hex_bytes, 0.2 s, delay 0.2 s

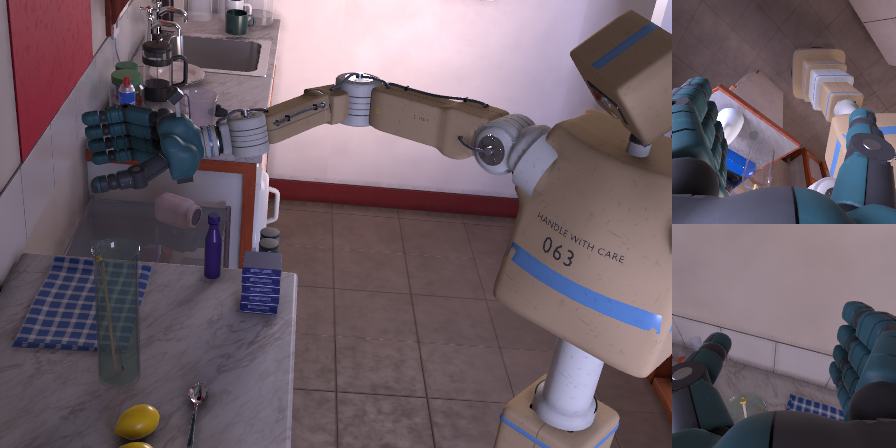R -348 710 1402, -95 16 -26, -28 -9 96, 132, tips 0 -80 180, 43 77 183, 14 77 183, -14 77 183, -43 77 183. L 630 619 915, 0 100 0, -72 0 70, 156, tips 0 97 180, 43 -93 183, 14 -93 183, -14 -93 183, -43 -93 183. Camera 1166, 5 50 87, 100 -10 0

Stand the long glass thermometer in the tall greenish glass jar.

done
